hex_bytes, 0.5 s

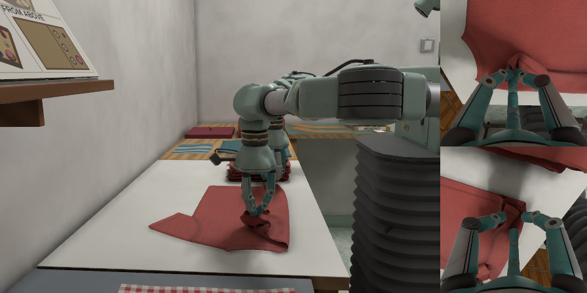R 157 319 1121, 0 100 0, 94 0 -33, 31, tips 0 -23 147, 20 12 147, -20 12 147. L 74 308 820, 0 100 0, -44 0 90, 0, tips 0 9 148, 5 -5 149, -5 -5 148. Base. Camera 368, 0 20 98, 100 2 0

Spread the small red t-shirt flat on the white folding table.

7B88067EA800800800C9A8008008007FF7EF7FE8027F37FD800800800800800800C01800800800800800800800800800800800800
